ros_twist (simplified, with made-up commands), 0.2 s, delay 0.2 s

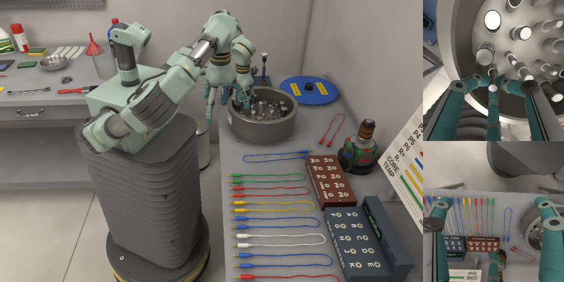R 383 -8 1162, 0 0 -100, 0 100 0, 142, tips 0 -82 147, 71 41 147, -71 41 147. L 311 348 957, -1 0 -100, 98 22 -1, 9, tips 0 12 145, 12 -6 145, -10 -6 145. Base. Camera 754 -776 1707, -37 69 -63, 89 45 -2

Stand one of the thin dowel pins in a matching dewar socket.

right_twist: {linear: {x: 0.000, y: 0.000, z: 0.000}, angular: {x: 0.00, y: 0.00, z: 0.00}}
right_gripper: {position: 0.142}
right_thumb: {thumb_x: 0.000, thumb_y: 0.000, thumb_z: 0.000}
right_index: {index_x: 0.000, index_y: 0.000, index_z: 0.000}
right_middle: {middle_x: 0.000, middle_y: 0.000, middle_z: 0.000}
left_twist: {linear: {x: -0.003, y: -0.003, z: -0.012}, angular: {x: 0.00, y: 0.00, z: 0.00}}
left_gripper: {position: 0.017}
left_thumb: {thumb_x: 0.000, thumb_y: 0.000, thumb_z: 0.000}
left_index: {index_x: 0.000, index_y: 0.000, index_z: 0.000}
left_middle: {middle_x: 0.000, middle_y: 0.000, middle_z: 0.000}
cmd_vel: {linear: {x: 0.000, y: 0.000}, angular: {z: 0.00}}
